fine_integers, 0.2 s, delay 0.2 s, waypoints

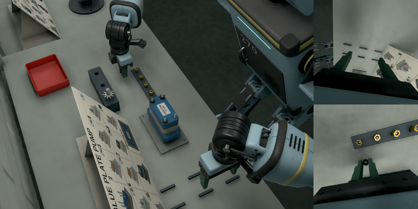R 508 -280 34, 0 0 -100, -1 100 0, 17. L 473 324 197, 0 0 -100, 100 1 0, 78. Base. Camera 775 598 992, -26 -55 -79, -90 44 -1
50812,-27966,3388,136,-31372,15,1690,47281,32429,19725,-22054,-22305,3,7800,0,0,0

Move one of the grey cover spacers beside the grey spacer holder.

50821,-28019,1254,117,-31466,-23,20,47242,32455,19770,-21914,-22447,-53,7800,-28,-19,0
